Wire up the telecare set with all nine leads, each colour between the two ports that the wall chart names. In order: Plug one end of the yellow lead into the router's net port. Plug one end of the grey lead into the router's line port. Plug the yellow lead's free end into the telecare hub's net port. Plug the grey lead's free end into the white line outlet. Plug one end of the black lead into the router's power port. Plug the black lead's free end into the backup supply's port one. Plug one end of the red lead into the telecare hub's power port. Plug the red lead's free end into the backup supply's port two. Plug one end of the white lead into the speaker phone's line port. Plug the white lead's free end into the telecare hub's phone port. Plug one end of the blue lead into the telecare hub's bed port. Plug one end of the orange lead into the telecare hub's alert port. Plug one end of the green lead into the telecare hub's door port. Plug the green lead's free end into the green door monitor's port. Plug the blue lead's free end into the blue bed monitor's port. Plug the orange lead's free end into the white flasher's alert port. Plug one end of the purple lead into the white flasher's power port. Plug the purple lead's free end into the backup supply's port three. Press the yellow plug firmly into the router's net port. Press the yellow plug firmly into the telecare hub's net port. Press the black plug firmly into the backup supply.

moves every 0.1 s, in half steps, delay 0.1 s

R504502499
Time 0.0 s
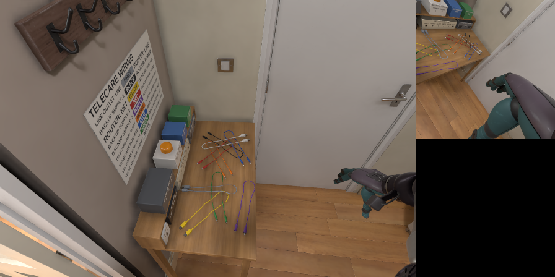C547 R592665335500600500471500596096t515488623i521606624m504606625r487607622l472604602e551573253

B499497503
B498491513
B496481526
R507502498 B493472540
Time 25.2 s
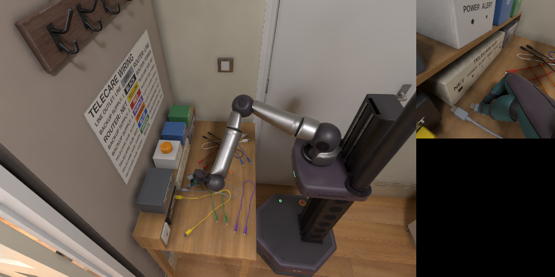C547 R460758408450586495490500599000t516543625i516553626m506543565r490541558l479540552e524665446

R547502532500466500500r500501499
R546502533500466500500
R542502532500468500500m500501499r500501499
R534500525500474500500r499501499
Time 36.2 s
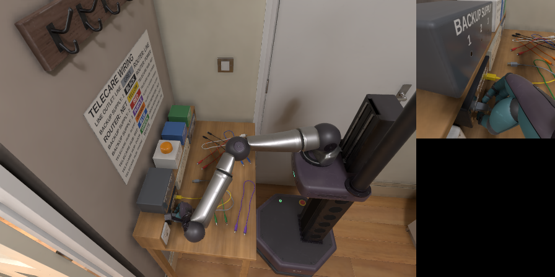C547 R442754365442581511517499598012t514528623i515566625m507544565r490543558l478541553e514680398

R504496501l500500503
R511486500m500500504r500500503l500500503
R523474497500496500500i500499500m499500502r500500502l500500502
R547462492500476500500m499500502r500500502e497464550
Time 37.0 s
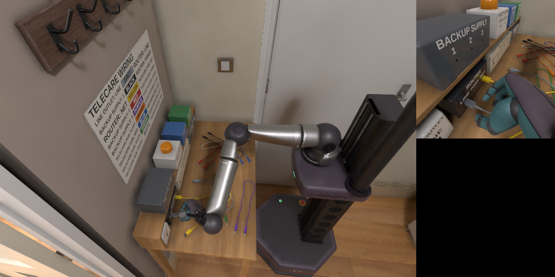C547 R454746362441580495490499599015t515526624i515568625m506543574r490540565l478539559e514671409

R562508479499400499500e523448600
R543526478500414497500e518474576
R526542478500436497500e509502548
R512542484499462499500
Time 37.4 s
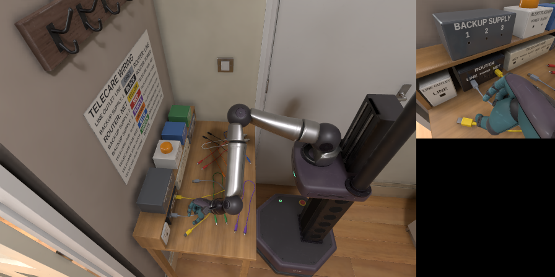C547 R463748357453581465440500580015t515526624i515568625m506544574r490540566l478539559e518661426

R504528490
hold
R501500501
hold
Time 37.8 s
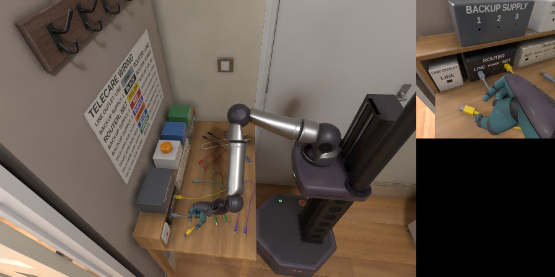C547 R464753355457581459431500573015t515526624i515568625m506544574r490540566l478539559e518664429

hold
R488514489
R477530478501502501500
R473538474
R477534478
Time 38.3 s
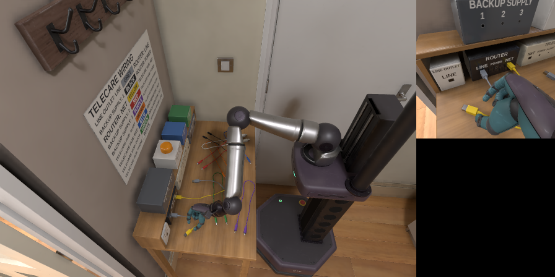C547 R462756353457581460432500573015t515526624i515568625m506544574r490540566l478539559e517665427

R487524488
R493514493
hold
R500502500
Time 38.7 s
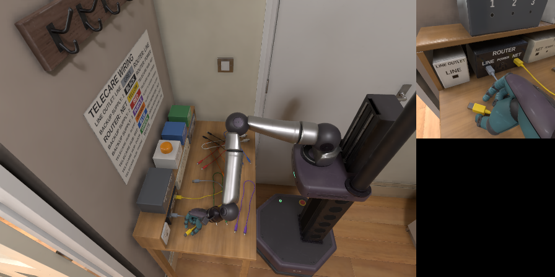C547 R459760350457581460432500573015t515526624i515568625m506544574r490540566l478539559e516670422

hold
Rt500505500i500495500
hold
Rt500505500i500495500
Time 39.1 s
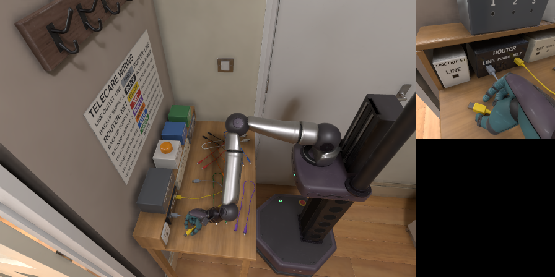C547 R459761350457581460432500573012t515528624i515566625m506544574r490540566l478539559e515670422

Rt500504500i500495500
Rt500504500i500495500
Rt500504500i501495500
Rt500502500i500498500
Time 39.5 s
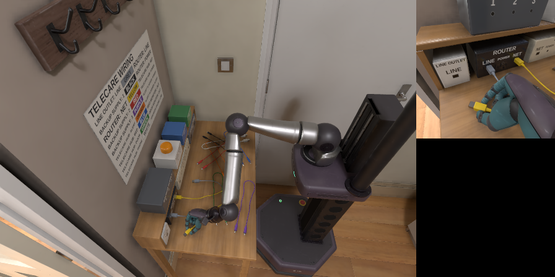C547 R459761350457581460432500573005t515532625i515560626m506544574r490540566l478539559e515670422

Rt500505498i501494498m500500499l501500500
Rt501510496i502489496m500500497r500500497l501501498
Rt501514495i502486495
Rm500500497r500500497l501500497
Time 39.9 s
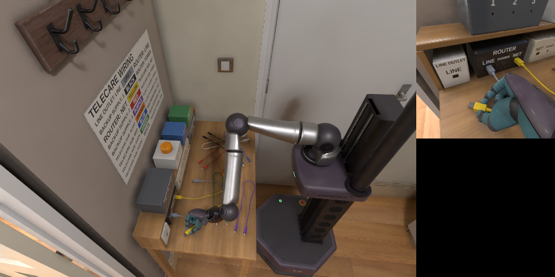C547 R459761350457581460432500573003t515533624i516559625m506544572r490540564l479539558e515670422

Rm500500497r500500497l500500498
Rt502514496m500500497r500500497l500500498
Rm500500497r500500497l500500498
hold
Rm500500497r500500497l500501498
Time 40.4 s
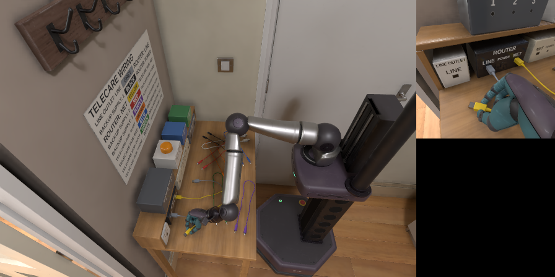C547 R459761350457581460432500573002t515534624i516559625m506544569r491540560l479540555e515670422

hold
R504488501t502515495i503485494m500500497r500501498l500501498
R507470501t502516495i503484494m500500497l500501498
R511440505r499501499
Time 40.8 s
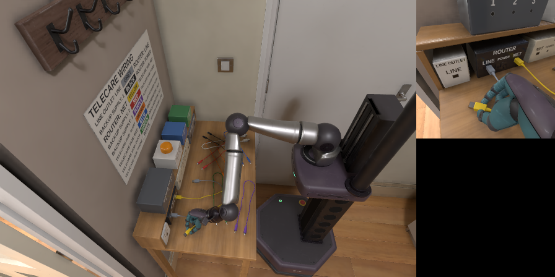C547 R459761350457581460432500573002t515534624i516559625m506544566r491540558l479541553e515670422

R517410508m500501498r499501499l500501499e515440528
R524386515500504500500e520426534
R529376522499508499500e526422533
R533374532499516499500r500502499e532414531
